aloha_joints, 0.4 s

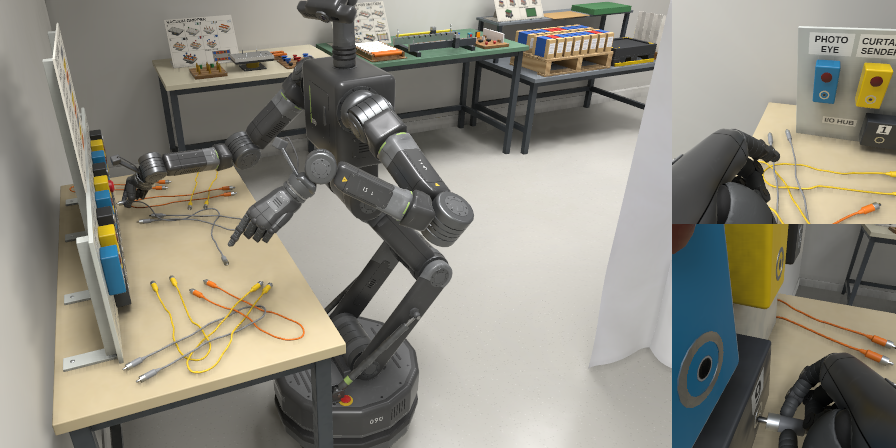R joints 42 13 -27 64 -19 -87 121, 630 -321 44, 51 -5 -86, -9 -100 0, 1, tips 12 35 106, 19 58 108, 6 45 63, -10 43 56, -22 42 50. L joints -23 60 37 136 61 -70 68, 369 353 238, 28 -49 -83, -87 -50 0, 72, tips 15 12 123, 15 -106 124, 6 -44 74, -10 -40 66, -21 -39 59. Torso joints 330. Base. Camera 607 1485 880, -32 -82 -48, -93 37 -2
[-0.394, 1.045, 0.648, 2.370, 1.058, -1.229, 1.181, 0.75, 0.015, 0.012, 0.123, 0.015, -0.106, 0.124, 0.006, -0.044, 0.074, -0.010, -0.040, 0.066, -0.021, -0.039, 0.059, 0.728, 0.230, -0.467, 1.125, -0.328, -1.519, 2.110, 0.01, 0.012, 0.035, 0.106, 0.019, 0.058, 0.108, 0.006, 0.045, 0.063, -0.010, 0.043, 0.056, -0.022, 0.042, 0.050, 0.330, 0.000, 0.000, 0.000]

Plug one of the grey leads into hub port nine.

[-0.393, 1.046, 0.645, 2.368, 1.058, -1.228, 1.182, 0.74, 0.015, 0.012, 0.123, 0.016, -0.106, 0.124, 0.006, -0.043, 0.074, -0.010, -0.040, 0.066, -0.021, -0.039, 0.059, 0.730, 0.230, -0.465, 1.127, -0.329, -1.515, 2.109, 0.00, 0.021, 0.051, 0.098, 0.022, 0.041, 0.096, 0.006, 0.045, 0.063, -0.010, 0.043, 0.056, -0.021, 0.042, 0.050, 0.330, 0.000, 0.000, 0.000]
